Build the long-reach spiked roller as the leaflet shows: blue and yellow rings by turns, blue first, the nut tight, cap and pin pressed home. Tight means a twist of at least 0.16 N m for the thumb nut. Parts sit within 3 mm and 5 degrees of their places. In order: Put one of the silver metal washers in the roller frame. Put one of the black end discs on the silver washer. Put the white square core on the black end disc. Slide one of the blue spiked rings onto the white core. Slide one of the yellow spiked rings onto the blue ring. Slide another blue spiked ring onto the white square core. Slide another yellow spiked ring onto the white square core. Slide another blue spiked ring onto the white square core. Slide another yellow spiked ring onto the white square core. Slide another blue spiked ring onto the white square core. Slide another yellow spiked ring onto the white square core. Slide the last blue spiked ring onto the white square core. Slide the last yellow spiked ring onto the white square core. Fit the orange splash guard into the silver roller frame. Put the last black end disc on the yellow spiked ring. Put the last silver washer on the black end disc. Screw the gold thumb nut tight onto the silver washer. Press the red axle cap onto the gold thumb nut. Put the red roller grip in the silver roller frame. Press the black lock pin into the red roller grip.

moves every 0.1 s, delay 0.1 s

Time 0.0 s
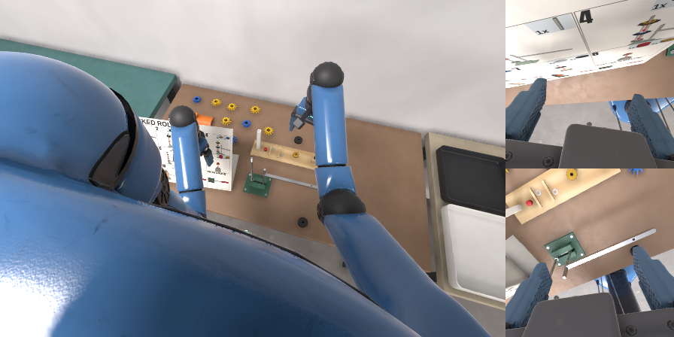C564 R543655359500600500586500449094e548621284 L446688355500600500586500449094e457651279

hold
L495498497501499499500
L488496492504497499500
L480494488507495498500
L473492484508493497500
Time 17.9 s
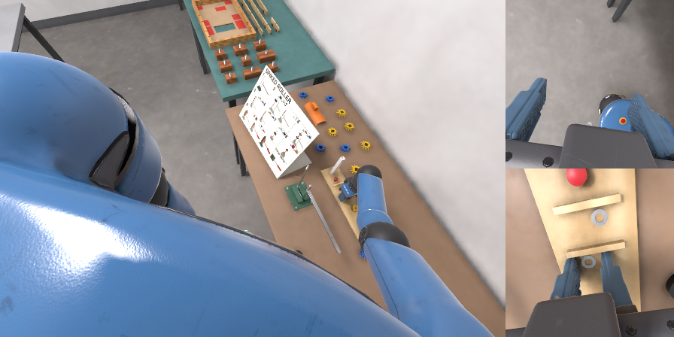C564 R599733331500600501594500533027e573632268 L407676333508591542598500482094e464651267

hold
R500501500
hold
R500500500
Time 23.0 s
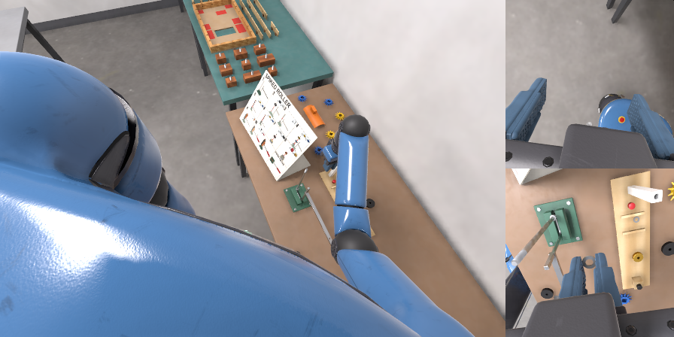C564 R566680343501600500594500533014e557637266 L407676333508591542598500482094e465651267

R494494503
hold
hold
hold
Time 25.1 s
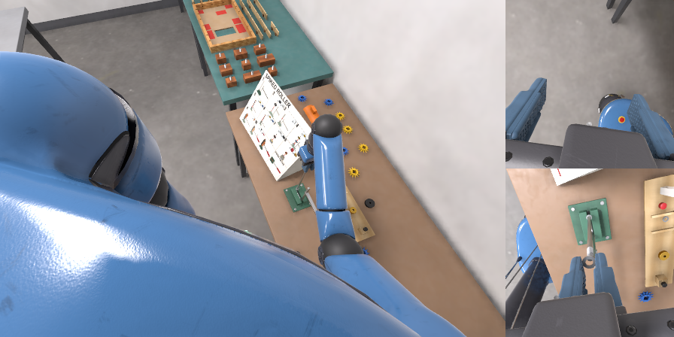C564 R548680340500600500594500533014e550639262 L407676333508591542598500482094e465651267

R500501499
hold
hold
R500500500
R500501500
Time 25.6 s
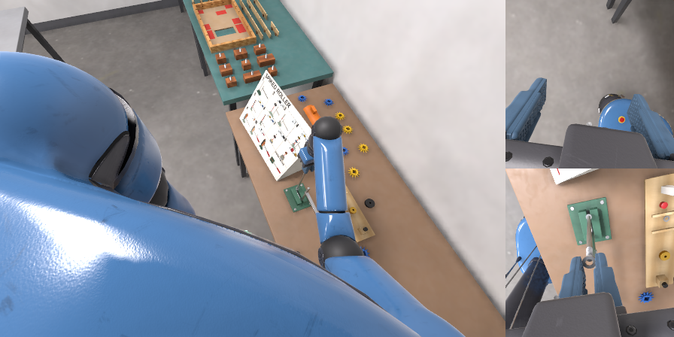C564 R548681339500600500594500533014e550639261 L407676333508591542598500482094e465651267

R500502499
R500502499
R500501500
R500501500
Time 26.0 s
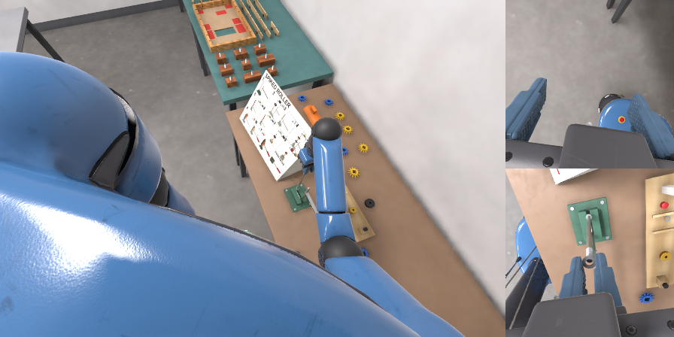C564 R548682339500600500594500533014e550640261 L407676333508591542598500482094e465651267

R500501500
R500502500
hold
R500501499
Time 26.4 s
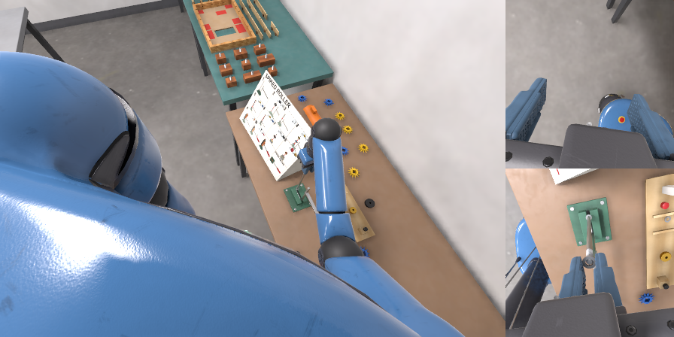C564 R548682339500600500594500533014e550640261 L407676333508591542598500482094e465651267

R500501499
R500502500
R500502500
hold
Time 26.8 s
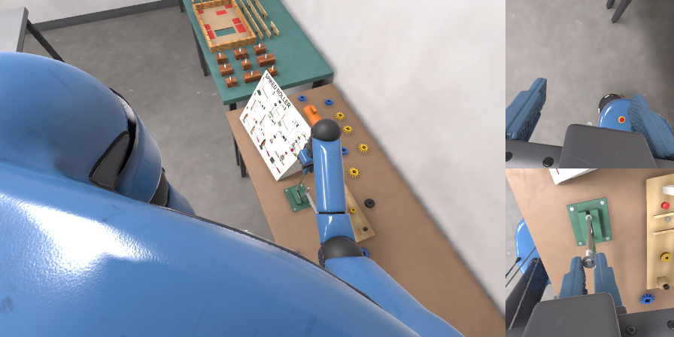C564 R548683339500600500594500533014e550640261 L407676333508591542598500482094e465651267

R500501499
R500502499
hold
hold
hold
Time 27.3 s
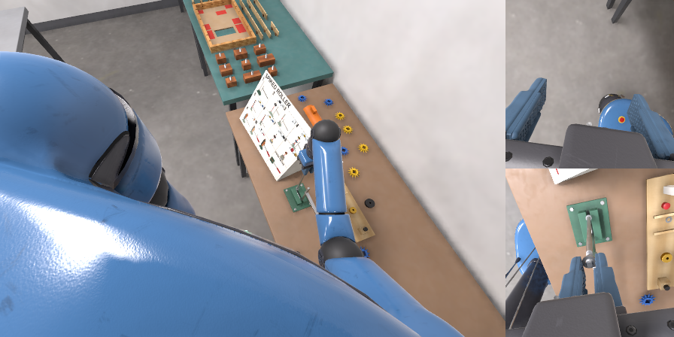C564 R548684339500600500594500533014e550640261 L407676333508591542598500482094e465651267

R500501499
R500504499
R500505499
R500505500
R500506500
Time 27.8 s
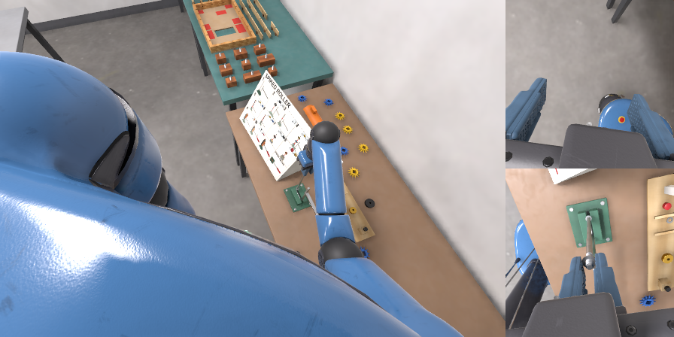C564 R548686339500600500594500533014e550640260 L407676333508591542598500482094e465651267

R500506500
R500505499
R500505499
R500505500
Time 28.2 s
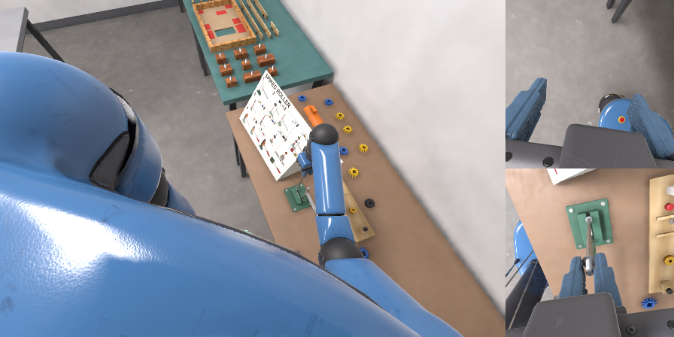C564 R548688339500600500594500533014e550640260 L407676333508591542598500482094e465651267

R500505500
R500505500
R500505500
R500506500
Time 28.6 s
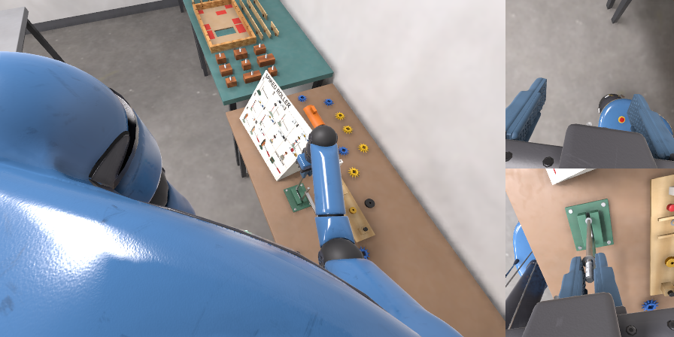C564 R548691339500600500594500533014e550640260 L407676333508591542598500482094e465651267

R500506500
R500505500
R500504500
R500505499
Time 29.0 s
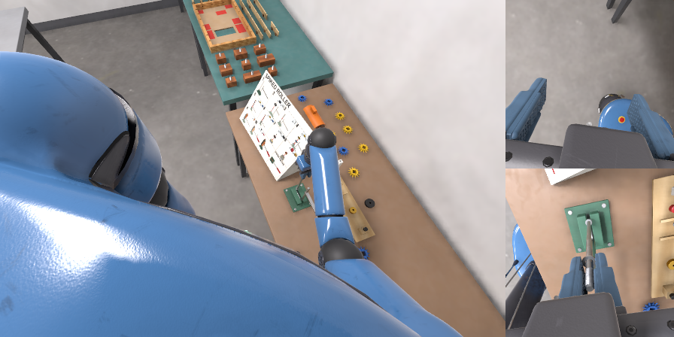C564 R548693339500600499594500533014e550640260 L407676333508591542598500482094e465651267

R500505500
R500505500
R500505500
R500504500
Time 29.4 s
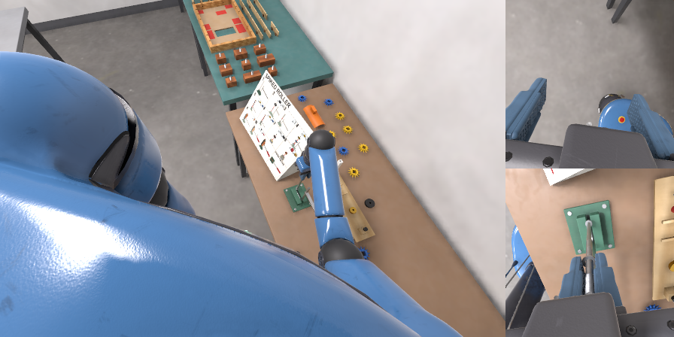C564 R548696339500600500594500533014e550641259 L407676333508591542598500482094e465651267

hold
hold
hold
R500500500500500500522
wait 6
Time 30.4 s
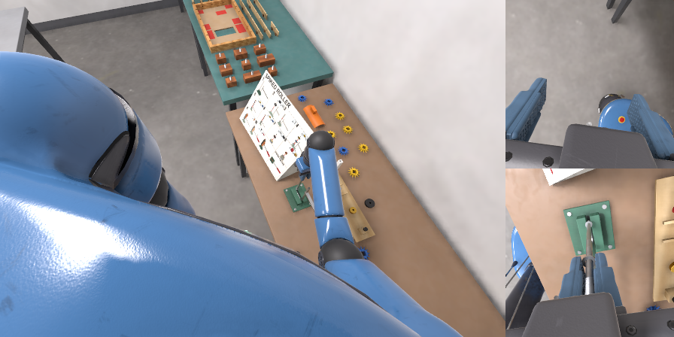C564 R548696339500600500594500533014e550641260 L407676333508591542598500482094e465651267

hold
hold
hold
hold
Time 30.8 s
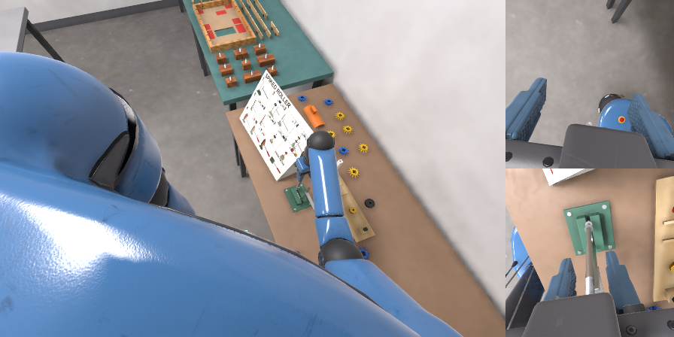C564 R548696339500600500594500533036e550641260 L407676333508591542598500482094e465651267

hold
hold
hold
R502492492
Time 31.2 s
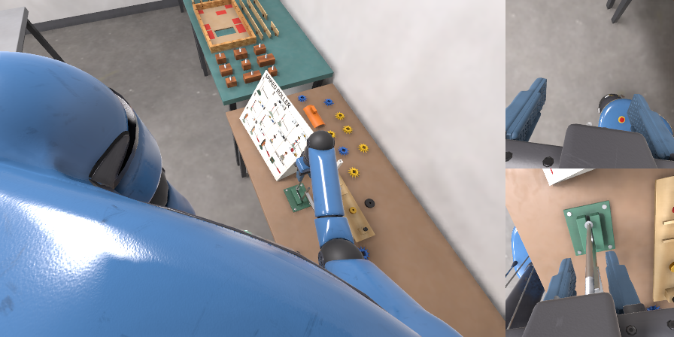C564 R548696339500600500594500533036e550641260 L407676333508591542598500482094e465651267

R504485483500500500503
R503484474
R500486468500500500511
R493494464
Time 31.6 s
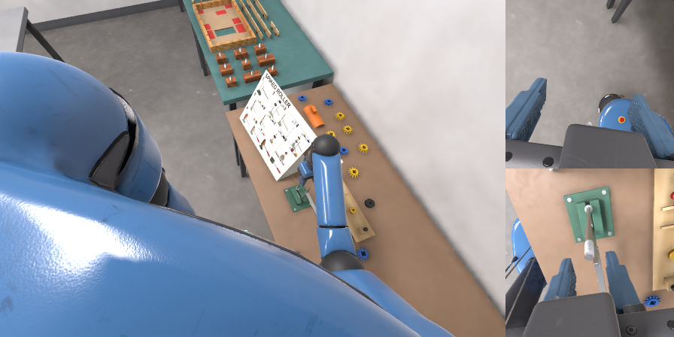C564 R549690329500600500594500533047e551645250 L407676333508591542598500482094e464651267

R487502462500500500509
R485507461
R485507461499500500508
R485507460
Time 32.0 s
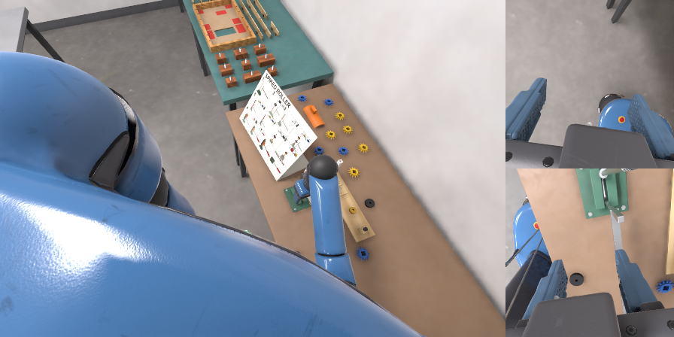C564 R543691312500600500594499533064e550650234 L407676333508591542598500482094e465651267

R486508460499500500506
R488511461
R491514463
R497520466
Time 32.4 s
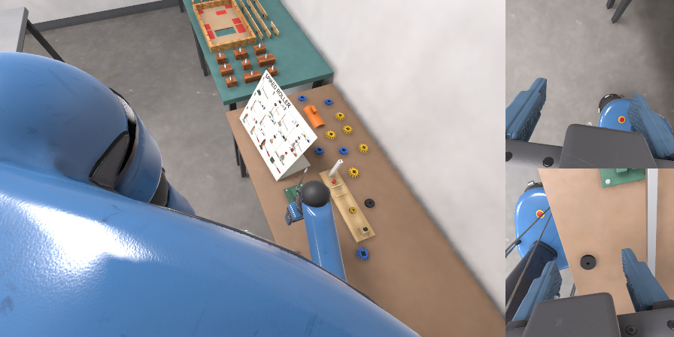C564 R538696294501600500594499533070e551652217 L407676333508591542598500482094e465651267

R501525468
R503527468
R504528468
R504529470
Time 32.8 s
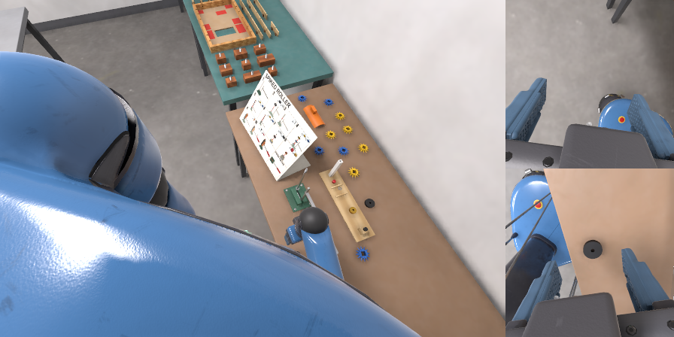C564 R539708280501600499594500533070e554651202 L407676333508591542598500482094e465651267

R503530473
R503530479
R503529485
R503524491
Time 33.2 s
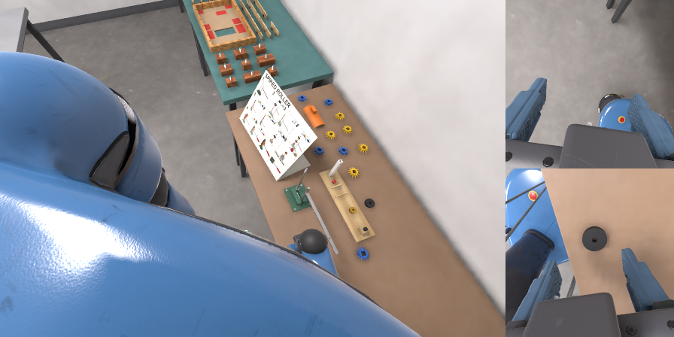C564 R540722271501600499594500533070e556649194 L407676333508591542598500482094e465651267

R502517494
R501508497
R501502499
hold
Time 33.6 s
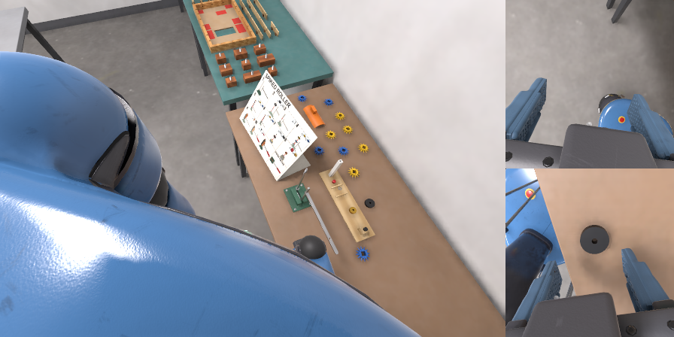C564 R541726269500600499594500533070e556649193 L407676333508591542598500482094e465651267

hold
R500505501501500500497
R501512502501500500505
R502517503
R502520503
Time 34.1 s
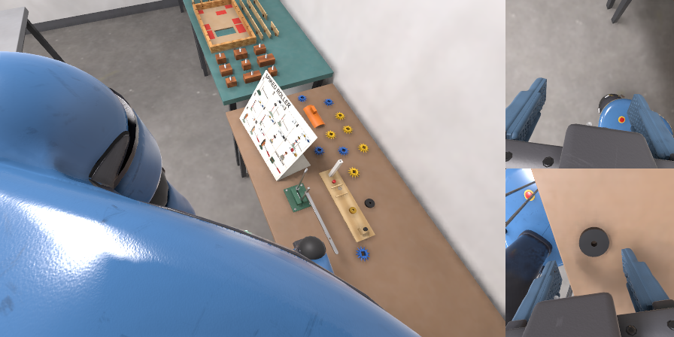C564 R542730269500600500594500533070e555649194 L407676333508591542598500482094e465651267

R502521502500500500505
R502521502
R501516502500500500496
R501510501
